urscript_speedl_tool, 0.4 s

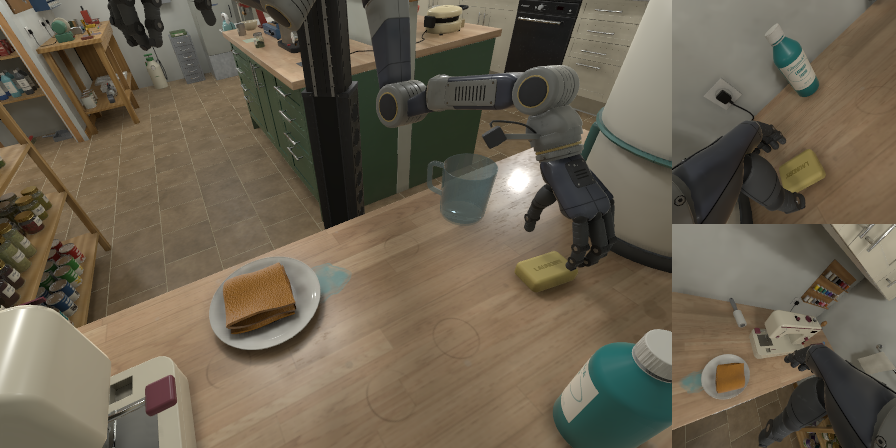R -208 61 495, 0 100 0, -33 0 -94, 96, tips 15 -12 123, 21 106 124, 4 106 125, -13 107 122, -28 104 102. L 311 403 385, 0 100 0, -31 0 95, 77, tips 15 -1 125, 21 -93 125, 4 -93 125, -12 -94 122, -27 -94 107. Camera 487, -7 65 76, 99 10 0

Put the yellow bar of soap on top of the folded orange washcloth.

speedl(in_tool([0.000, 0.000, 0.000, 0.00, 0.00, 0.00]), a=5) # right
rq_move(0) # right
set_thumb([0.000, 0.000, 0.000]) # right
set_index([0.000, 0.000, 0.000]) # right
set_middle([0.000, 0.000, 0.000]) # right
set_ring([0.000, 0.000, 0.000]) # right
set_little([0.000, 0.000, 0.000]) # right
speedl(in_tool([0.002, -0.001, 0.012, 0.00, 0.00, 0.00]), a=5) # left
rq_move(48) # left
set_thumb([-0.001, 0.003, 0.000]) # left
set_index([0.000, 0.000, 0.000]) # left
set_middle([0.000, 0.000, 0.000]) # left
set_ring([0.000, 0.000, 0.000]) # left
set_little([0.000, -0.003, 0.000]) # left
